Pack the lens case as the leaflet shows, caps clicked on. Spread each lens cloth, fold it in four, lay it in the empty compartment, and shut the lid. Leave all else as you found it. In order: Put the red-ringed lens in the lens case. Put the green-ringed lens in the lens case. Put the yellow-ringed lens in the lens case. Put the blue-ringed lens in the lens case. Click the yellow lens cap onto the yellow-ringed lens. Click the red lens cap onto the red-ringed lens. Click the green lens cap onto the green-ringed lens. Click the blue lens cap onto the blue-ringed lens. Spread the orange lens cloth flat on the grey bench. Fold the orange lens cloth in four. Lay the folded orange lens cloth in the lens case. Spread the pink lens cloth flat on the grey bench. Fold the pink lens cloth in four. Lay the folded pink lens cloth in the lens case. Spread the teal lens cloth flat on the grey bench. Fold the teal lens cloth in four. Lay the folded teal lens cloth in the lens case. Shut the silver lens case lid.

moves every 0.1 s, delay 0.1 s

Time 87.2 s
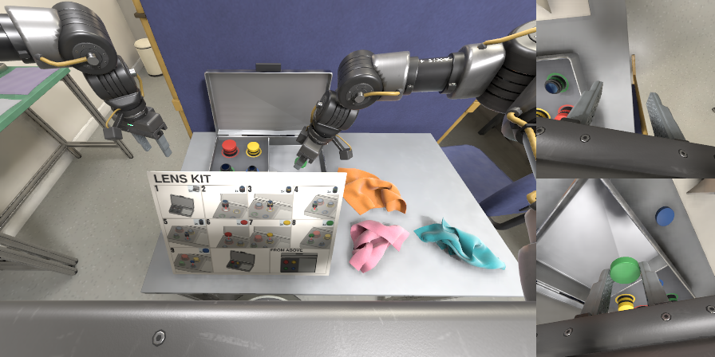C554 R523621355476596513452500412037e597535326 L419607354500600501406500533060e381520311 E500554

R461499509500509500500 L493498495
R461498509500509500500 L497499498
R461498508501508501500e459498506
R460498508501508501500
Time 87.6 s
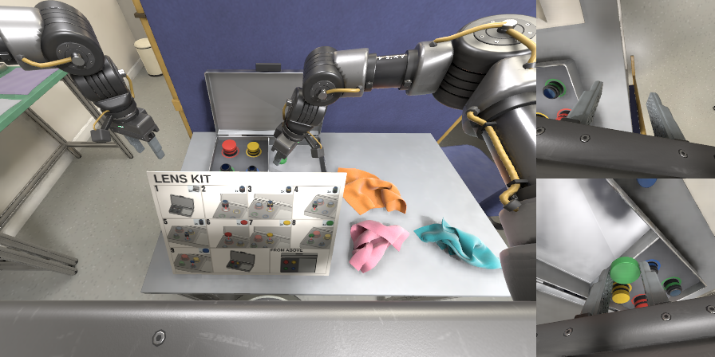C554 R508620359478596516442500418037e581536330 L416607352500600500406500535060e377520308 E500554

R460499508501508500500
R460499506500509500500
R460501505500508500500
R460502503500507500500
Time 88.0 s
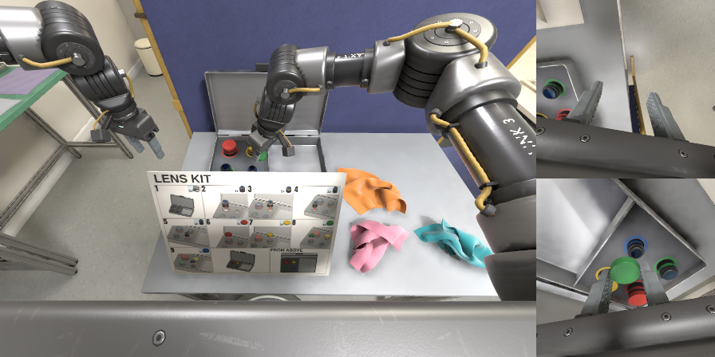C554 R490620362480596518432500426037e560536331 L416607352500600500406500535060e377520308 E500554

R459503501501505500500
R459504500501505500500
R460506499501505500500e458506492
R462508499500505500500e458508490
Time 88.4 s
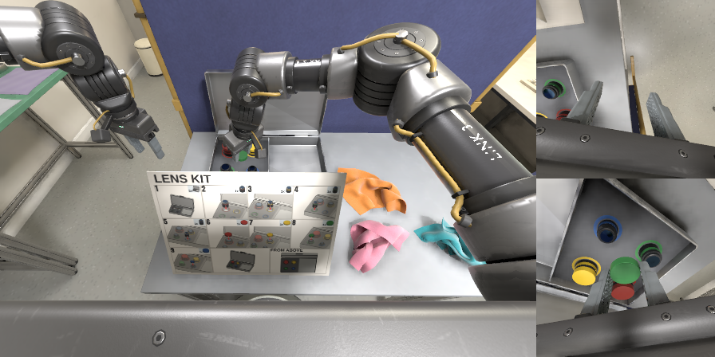C554 R475622362481596520427500431037e543539329 L416607352500600500406500535060e377520308 E500554

R468511499500504500500e465509490
R475514499e471511491
R485514500
R492513500
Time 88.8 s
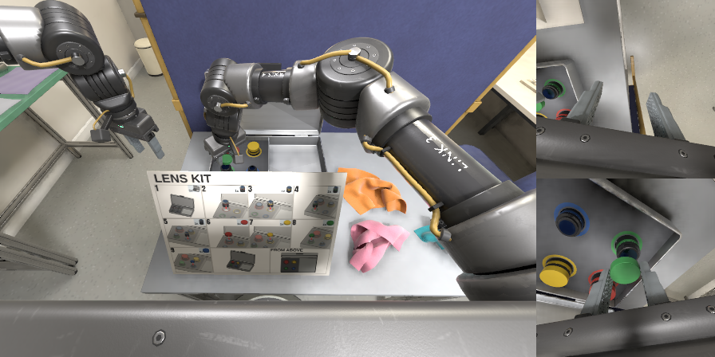C554 R464627362482596520425500434037e531543326 L416607352500600500406500535060e377520308 E500554

R497509499
R499503500
hold
hold
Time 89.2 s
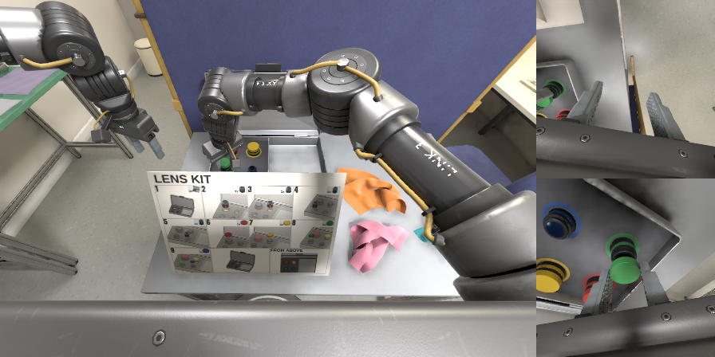C554 R463629362482596521425500434037e530545325 L416607352500600500406500535060e377520308 E500554

hold
hold
R501499499
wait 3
R500502500
R499505500
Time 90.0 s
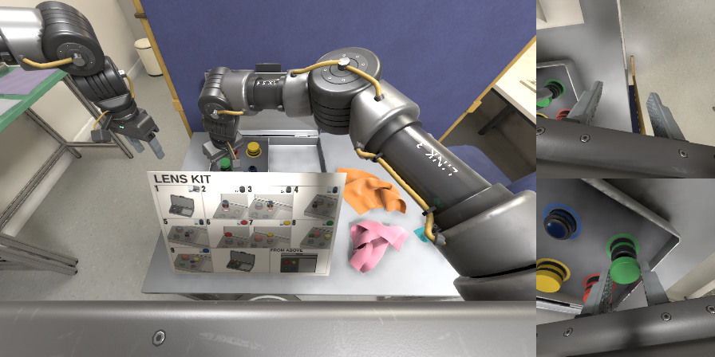C554 R463629362482596521425500434037e530545326 L416607352500600500406500535060e377520308 E500554

R499506500
R500506500
R501506500
R501507500
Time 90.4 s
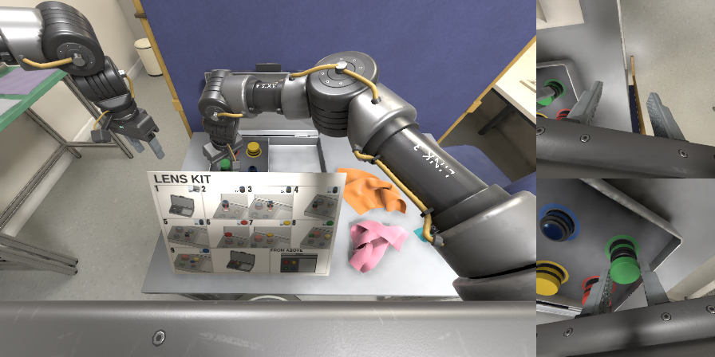C554 R463631362482596521425500434037e530546325 L416607352500600500406500535060e377520308 E500554

R500506500
R500505500
R500504499
R500504499
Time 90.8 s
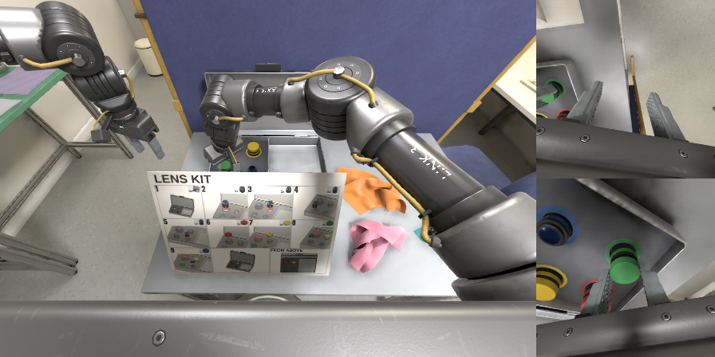C554 R463633362482596521425500434037e529548325 L416607352500600500406500535060e377520308 E500554

R500505499
R500505500
R500504500
R500505500
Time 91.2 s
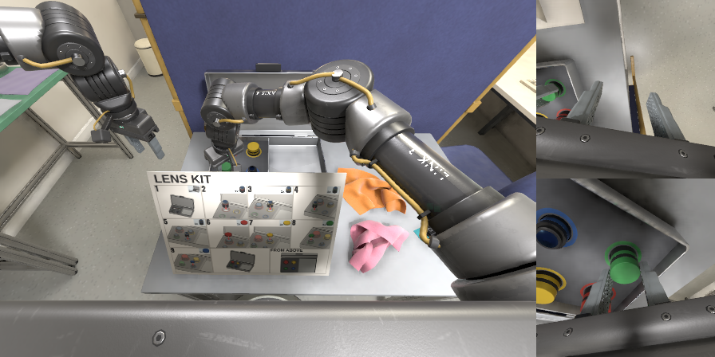C553 R463635362482596521425500434037e529549326 L416607352500600500406500535060e377520308 E500554

R500506500
R500507500
R500508499
R500509499500500500500
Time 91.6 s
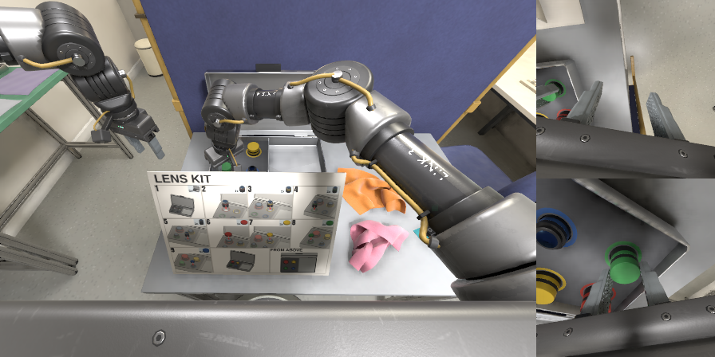C553 R463635362482596521425500434037e529549326 L416607352500600500406500535060e377520309 E500554

hold
hold
hold
R500506499
R500504499
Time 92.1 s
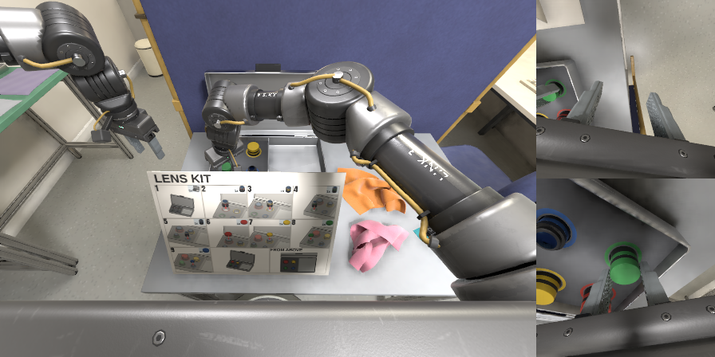C553 R463635362481596522425501434037e530549326 L416607352500600500406500535060e377520309 E500554

R500501499
R500498499
R500496499
R500495499
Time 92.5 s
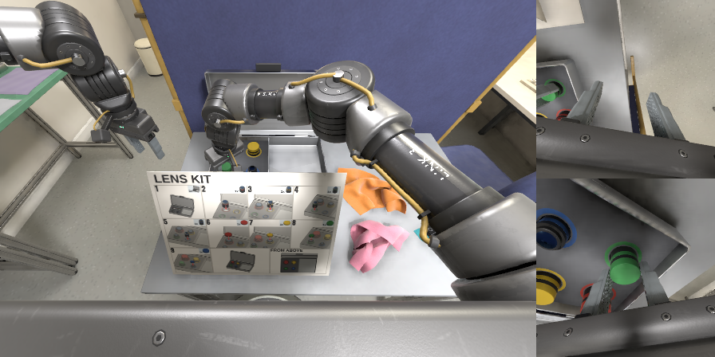C554 R463635362482596521425501434037e530549325 L416607352500600500406500535060e377520308 E500554

hold
R500498499
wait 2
R500501499
R500502499
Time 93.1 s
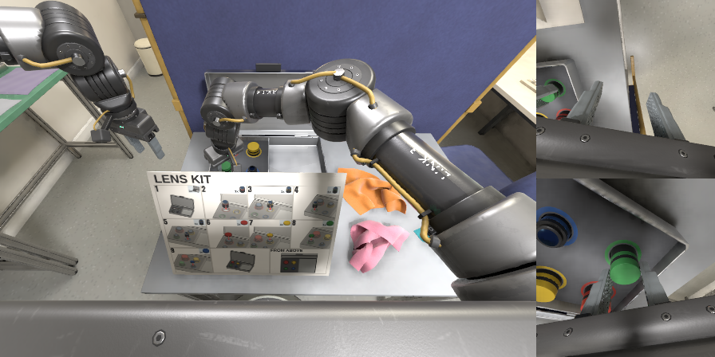C554 R463634362482596521425501434037e530548325 L416607352500600500406500535060e377520308 E500554

R500503499
R500503499
R500503499
R500501499
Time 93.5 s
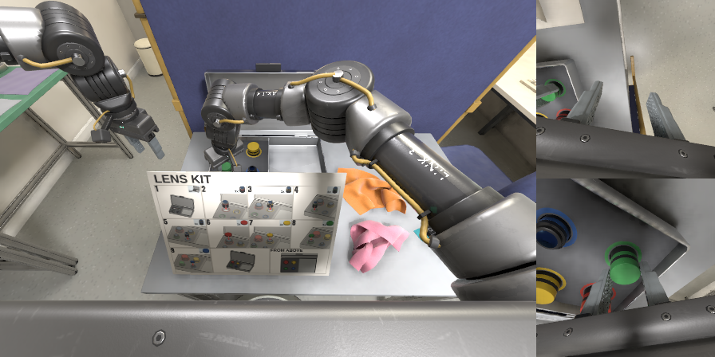C554 R463635362482596521425501434037e530549325 L416607352500600500406500535060e377520308 E500554

hold
hold
R500500499499500500514
R500500499499500500512
hold
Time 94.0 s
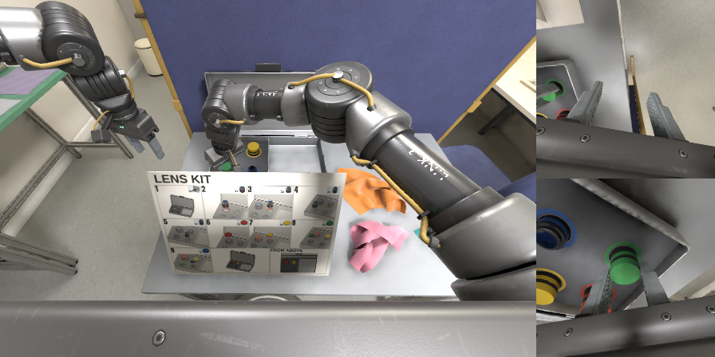C554 R463635362482596521425500434037e530549325 L416607352500600500406500535060e377520308 E500554

R500499500
hold
hold
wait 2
R501492500
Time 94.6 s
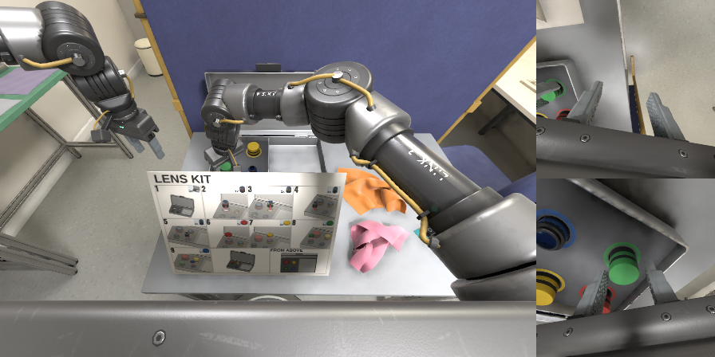C554 R463635362482596521425500434049e529549325 L416607352500600500406500535060e377520308 E500554

R503484499
R504476498e507479502
R506473497500499500500e508478502
R509475498500495500500
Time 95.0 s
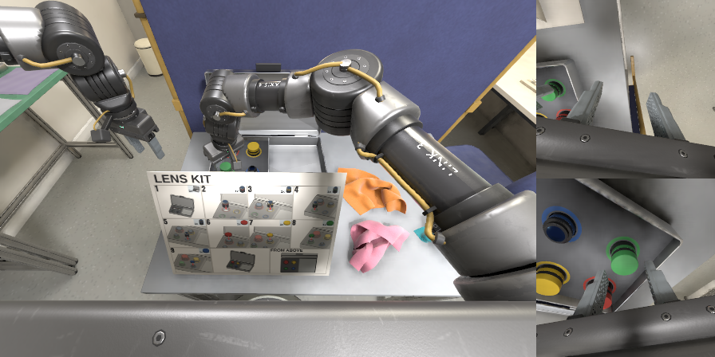C554 R464628361482596521425500434049e531545326 L416607352500600500406500535060e377520308 E500554

R513482498500489499500
R517490499499484499500
R519496499499481498500
R521498500499481498500
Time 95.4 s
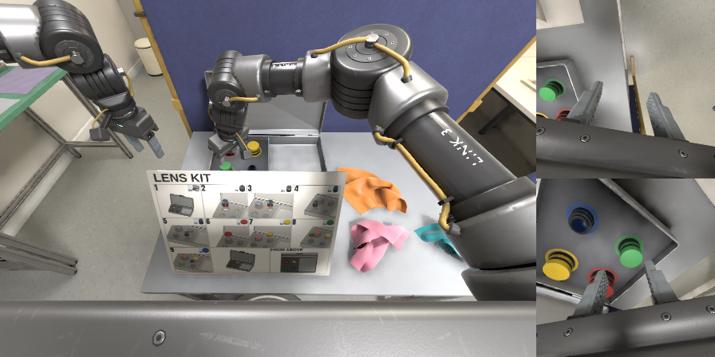C554 R469621361480596518436500423049e537538328 L416606352500600500406500535060e377520308 E500554

R521499500499480498500
R520499500499481499500
R520499500499481499500
R521499500499481498500
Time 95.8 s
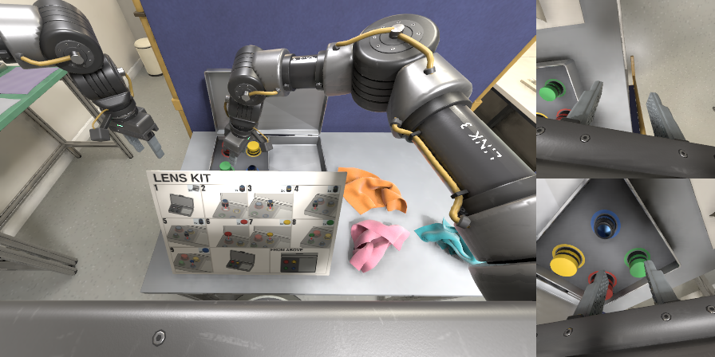C554 R477621361478597511458501409049e545536329 L416606352500600500406500535060e377520308 E500554

R521499500499480498500
R521498500499480499500e513489501
R521498499499481499500e513490501
R520499499499481498500e512491500
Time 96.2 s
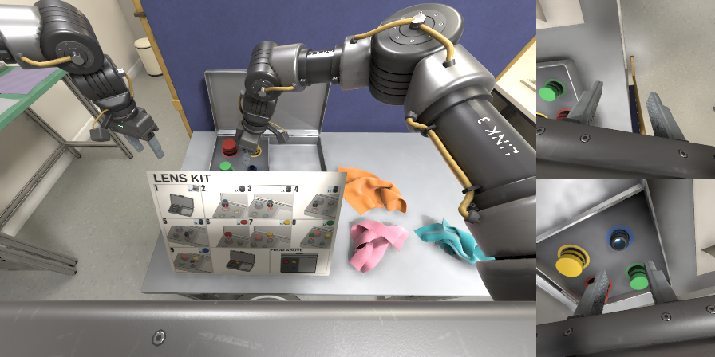C554 R486621360478598503487500401049e553532330 L416607352500600500406500535060e377520308 E500554

R518500497500481498500
R516500497500481498500
R515500495501481499500
R513500493501481499500
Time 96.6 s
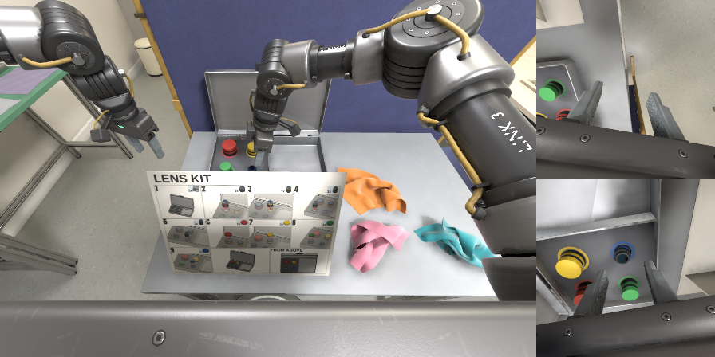C554 R493621359480598498513501401049e557530330 L416606352500600500406500535060e377520308 E500554

R514500493501481498500
R514500494501480498500
R513500494501480498500
R513500494501480499500
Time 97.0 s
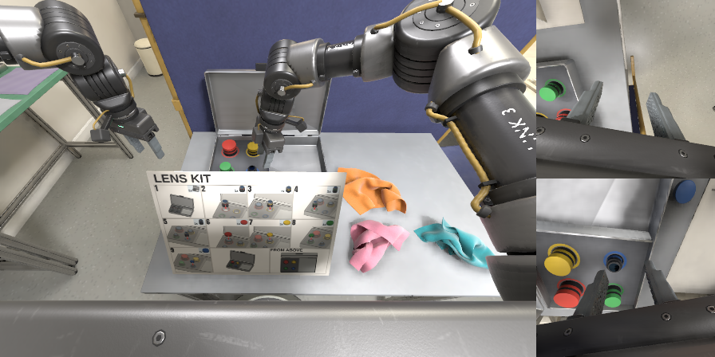C554 R498621357483598495538502408049e559527330 L416606352500600500406500535060e377520308 E500554

R512499493501481499500
R513499493501481498500e502488497
R513500493501481498500e500488497
R514500494501481498500
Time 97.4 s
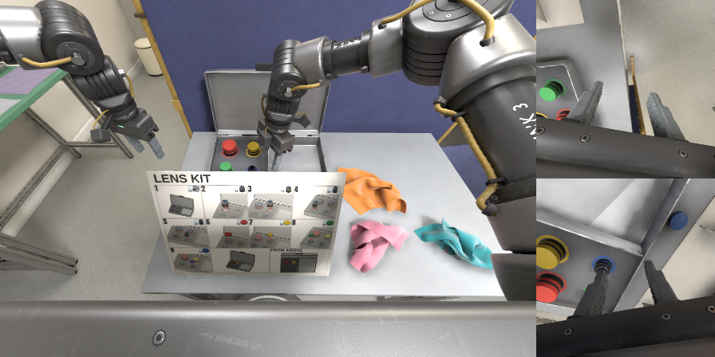C554 R502621354486599493558502419049e560525329 L416606352500600500406500535060e377520308 E500554

R514500494501481499500
R514500494501481499500
R514500494501481498500
R513499494501481498500
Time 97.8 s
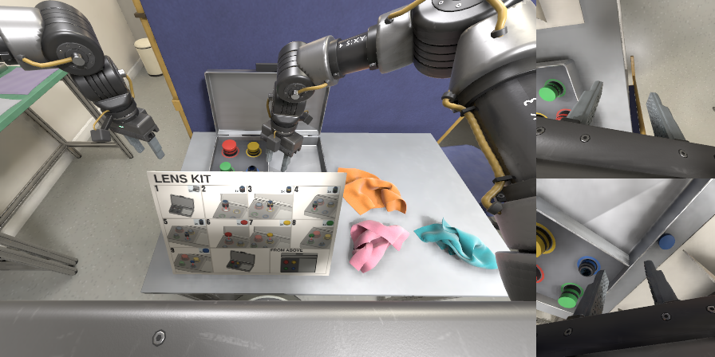C554 R508621352491599491579502439049e561521328 L416607352500600500406500535060e377520308 E500554

R512500494501480498504
R513501492501480499500
R513502490501481499497
R512504485500481499500e508500500
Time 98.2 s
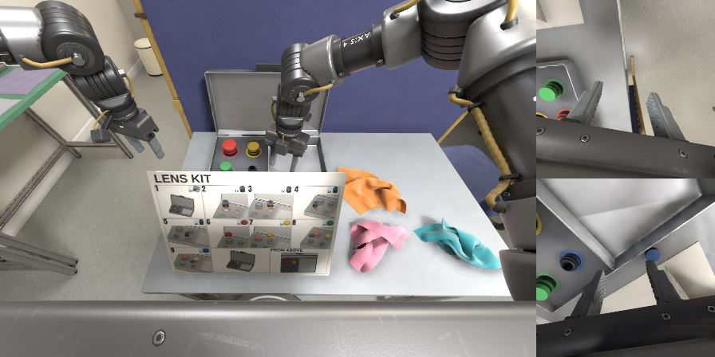C554 R512621349495599491591501459053e561518327 L416607352500600500406500535060e377520308 E500554

R511507482501481499500
R510509478501480499500
R509511478501481500500
R508516479500484500500e505508503
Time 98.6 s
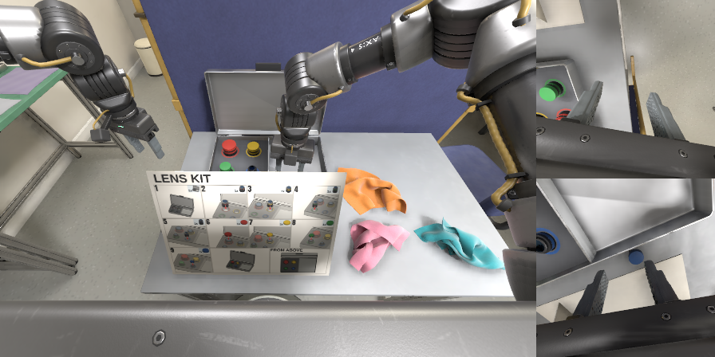C554 R516624342498600491599500484050e564518327 L416606352500600500406500535060e377520308 E500554

R507521483500488500500e507519506
R504526488500493500500e503523507
R501527493e499523506
R500523495e497519505
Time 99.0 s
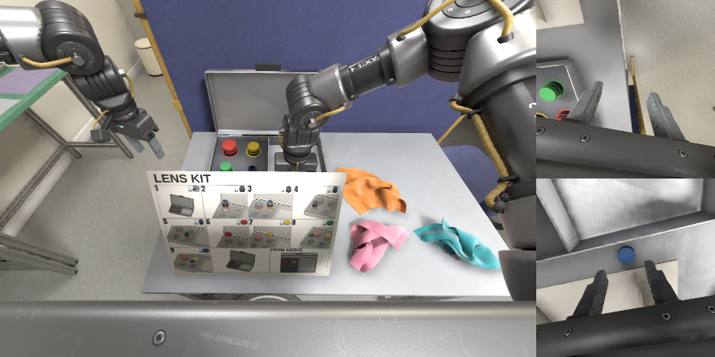C554 R518634336500600491600500498050e566525329 L416606352500600500406500535060e377520308 E500554

R499517497
R500509498
R500504499
hold
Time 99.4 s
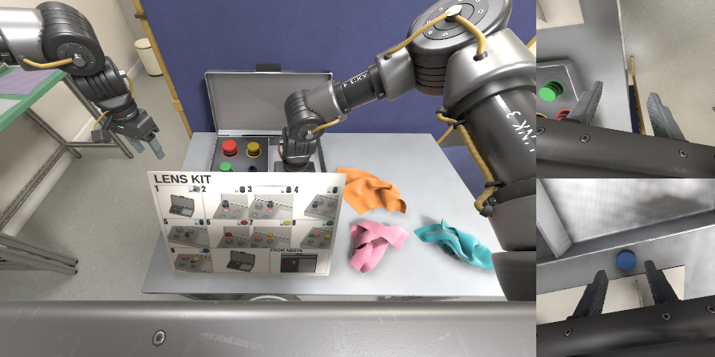C554 R518639335500600491600500498050e565530330 L416607352500600500406500535060e377520308 E500554

hold
R500503500
R500507500
R500512499
R500516499
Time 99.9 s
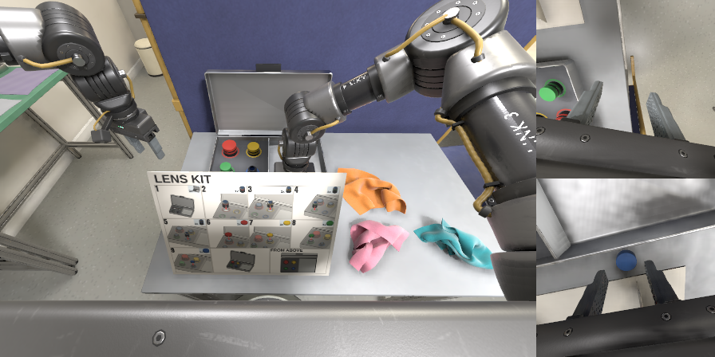C554 R518641335500600491600500498050e565532331 L416607352500600500406500535060e377520308 E500554

R501518499e501520503
R501518499e504523503
R501513499e504518502
R500509499
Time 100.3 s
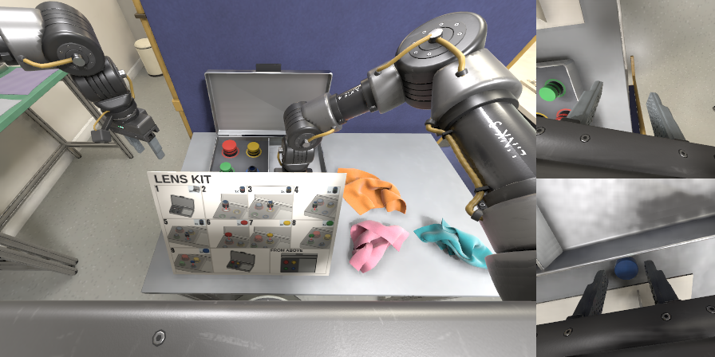C554 R518647335500600491600500498050e566539332 L416607352500600500406500535060e377520308 E500554

hold
hold
R500500500
hold
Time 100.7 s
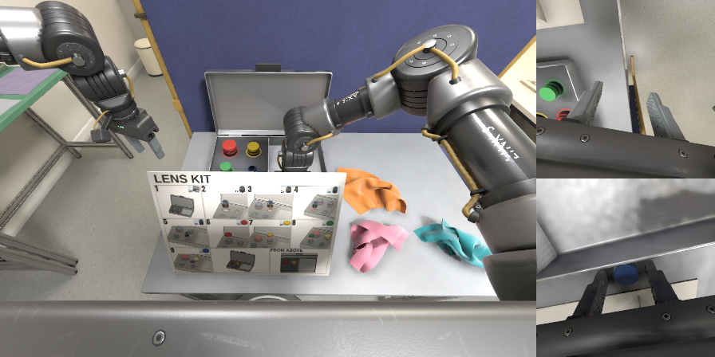C554 R518649335500600491600500498050e566540332 L416607352500600500406500535060e377520308 E500554

hold
R500500500500500500460
R500500500500500500460
R500500500500500500460
R500500500500500500460
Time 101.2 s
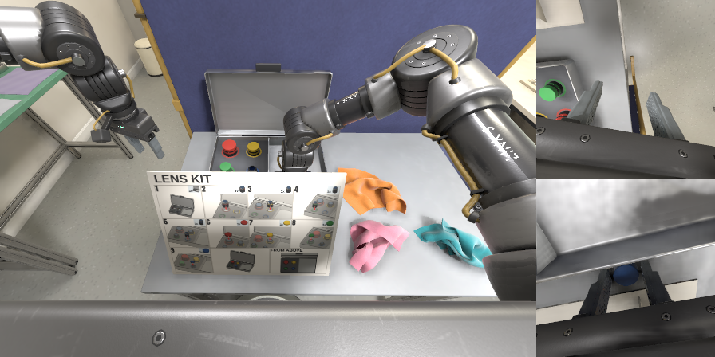C554 R518649335500600491600500498033e565540332 L416607352500600500406500535060e377520308 E500554

hold
hold
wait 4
R500493500
R500484501
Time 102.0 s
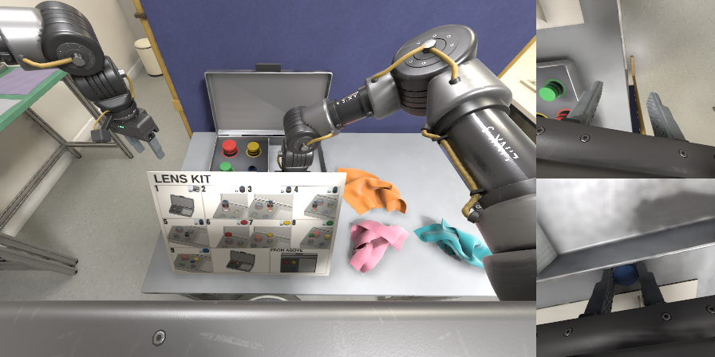C554 R518649335500600491600500498031e565540332 L416607352500600500406500535060e377520308 E500554

R500473501
R500467501
R499465503
R496468506
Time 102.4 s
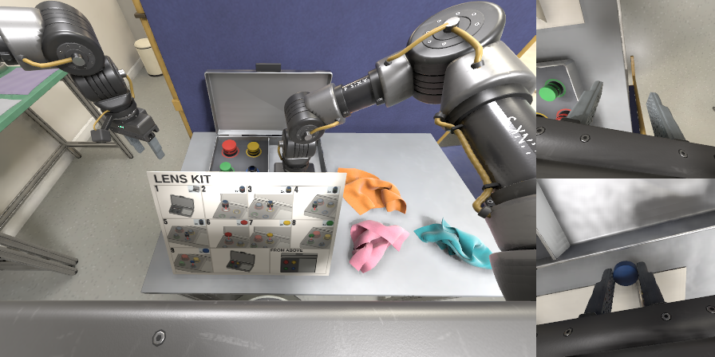C554 R518637336499600491600500498031e567531331 L416607352500600500406500535060e377520308 E500554

R490474512
R483481518
R477487522
R474491524
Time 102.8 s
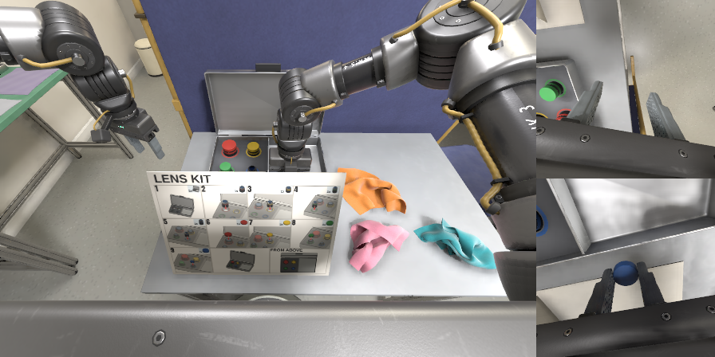C554 R513628342500600491600500498031e562526330 L416607352500600500406500535060e377520308 E500554

R472494524
R472497523
R471499522
R470500522
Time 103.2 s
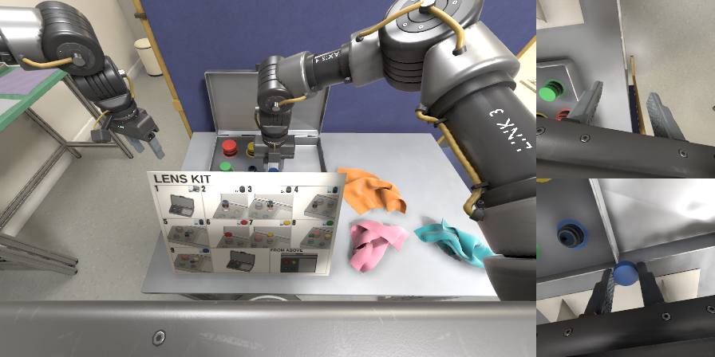C554 R502627351500600490600500498031e550528329 L416607352500600500406500535060e377520308 E500554

R469500522
R469501521
R472505519
R477508516
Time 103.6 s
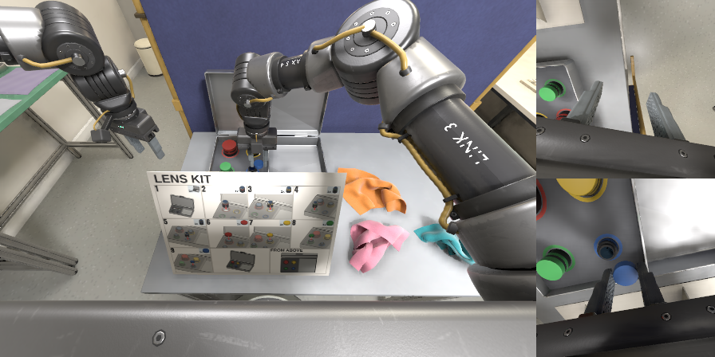C554 R491627358500600490600500498031e538531327 L416607352500600500406500535060e377520308 E500554

R486511510
R494511505
R500508501
hold
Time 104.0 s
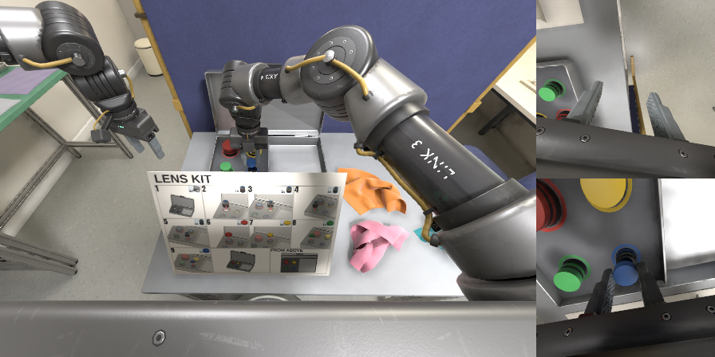C554 R486631362500600491600500498031e528538324 L416607352500600500406500535060e377520308 E500554

hold
hold
R500502499e501505501
R500505498e501507501
